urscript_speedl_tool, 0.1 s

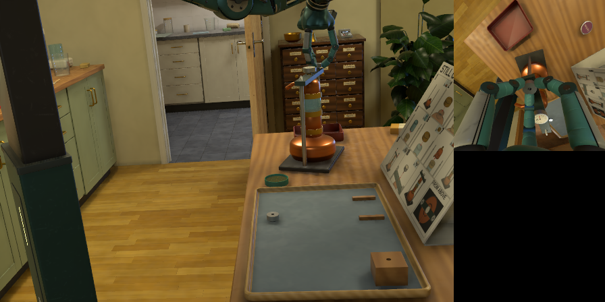R 232 226 1447, 0 100 0, 34 0 -94, 20, tips 0 -18 152, 16 9 152, -16 9 152. Base. Camera 484, -3 30 95, 100 9 0

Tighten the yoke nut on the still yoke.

speedl(in_tool([0.003, -0.003, 0.007, 0.01, 0.03, 1.32]), a=5)
rq_move(246)
set_thumb([0.000, 0.000, 0.000])
set_index([0.000, 0.000, 0.000])
set_middle([0.000, 0.000, 0.000])
set_base([0.000, 0.000, 0.00])
